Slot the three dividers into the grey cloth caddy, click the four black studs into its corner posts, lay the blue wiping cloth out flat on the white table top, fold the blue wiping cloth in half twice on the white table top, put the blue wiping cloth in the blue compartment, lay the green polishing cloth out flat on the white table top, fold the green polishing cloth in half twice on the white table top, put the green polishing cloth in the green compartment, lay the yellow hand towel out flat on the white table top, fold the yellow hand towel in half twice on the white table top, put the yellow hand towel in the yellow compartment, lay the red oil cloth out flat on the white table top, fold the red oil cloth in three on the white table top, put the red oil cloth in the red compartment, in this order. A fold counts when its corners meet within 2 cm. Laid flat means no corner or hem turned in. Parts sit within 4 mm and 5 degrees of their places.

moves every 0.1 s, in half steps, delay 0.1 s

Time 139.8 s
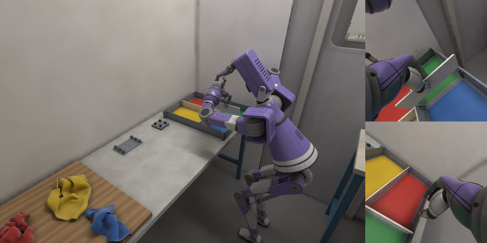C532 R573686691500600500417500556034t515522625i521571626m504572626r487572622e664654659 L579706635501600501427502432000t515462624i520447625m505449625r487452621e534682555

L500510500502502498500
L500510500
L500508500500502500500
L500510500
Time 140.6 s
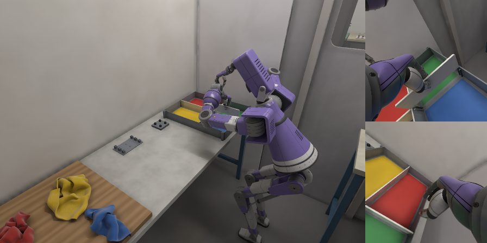C532 R573686692500600500417500556034t515522625i521571626m504572626r487572622e664655659 L579710634503600502426504433000t515462624i520447625m505449625r487452621e534685554

L500500500
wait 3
L502502502t503467483r501504498
hold
L502502500
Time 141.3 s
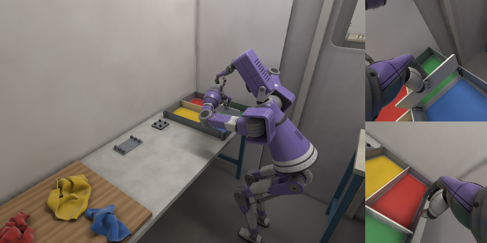C532 R573686692500600500417500556034t515522625i521571626m504572626r487572622e664655659 L579711635503600502426504433000t515462624i520447625m505449625r487452621e534685554

L502504500
L500506500
L500506500
L500506500
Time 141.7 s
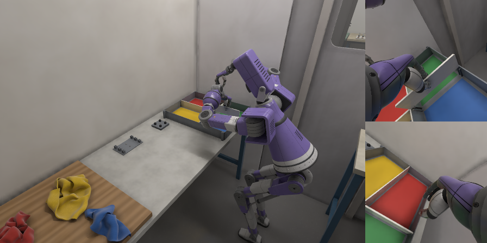C532 R573686692500600500417500556034t515522625i521571626m504572626r487572622e664655659 L579712635503600502426504433000t515462624i520447625m505449625r487452621e534686554

L500506500
hold
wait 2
L500502500
L500504500
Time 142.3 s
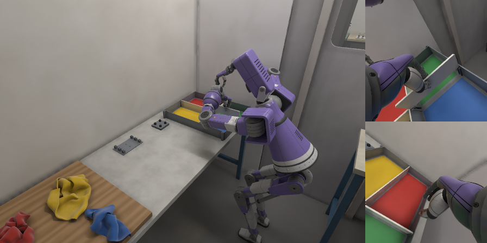C532 R573686692500600500417500556034t515522625i521571626m504572626r487572622e664655659 L579713635503600502426504433000t515462624i520447625m505449625r487452621e534686554

L500506500
L500506500
L500504500
L500504500
